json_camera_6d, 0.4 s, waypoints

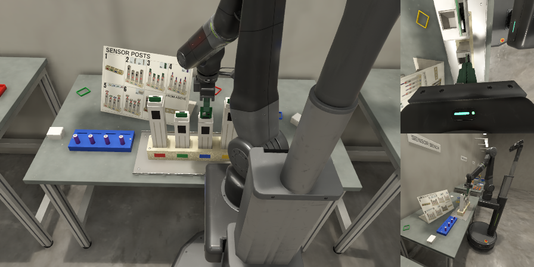R 22 -91 1010, -2 70 72, -2 72 -70, 1. Base. Camera 926, 2 -70 -72
{"arm": {"position": [0.022, -0.091, 1.010], "rotation": [1.000, 0.026, -0.003, -0.021, 0.717, -0.697], "gripper": 0.001}, "base": [0.000, 0.000, 0.000]}

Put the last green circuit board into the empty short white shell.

{"arm": {"position": [0.021, -0.070, 1.031], "rotation": [1.000, 0.027, -0.002, -0.021, 0.717, -0.697], "gripper": 0.000}, "base": [0.000, 0.000, 0.000]}
